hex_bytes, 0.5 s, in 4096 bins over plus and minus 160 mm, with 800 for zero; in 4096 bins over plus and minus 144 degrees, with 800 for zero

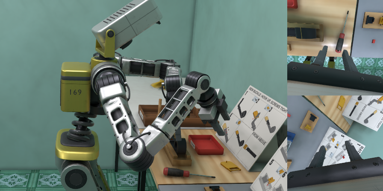R 296 449 1346, 53 76 37, 34 -59 73, 56. L 170 570 1545, 17 99 1, -2 1 -100, 43. Base. Camera 1528, 2 26 97, 100 -6 0

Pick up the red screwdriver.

8008008008008008007E975A951C568017DF7FC9CD800800800
